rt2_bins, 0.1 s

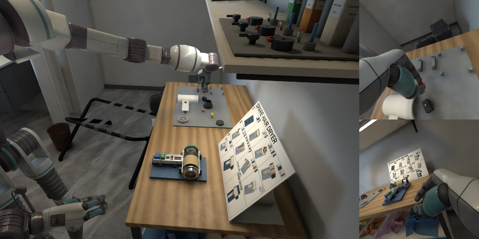R 383 3 67, 8 86 -50, 97 5 25, 6, tips 22 45 153, 30 71 155, 6 71 154. L 461 987 76, 1 0 -100, 68 -73 1, 2, tips 21 -42 154, 24 -74 156, 9 -55 83. Base. Camera 817 -338 728, -31 77 -56, 92 38 2

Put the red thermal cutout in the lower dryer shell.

0 128 128 128 128 128 128 241 128 128 128 128 128 128 128 128 128 128 128 128 128 128 128 255 128 128 128 128 128 128 128 128 128 128 128 128
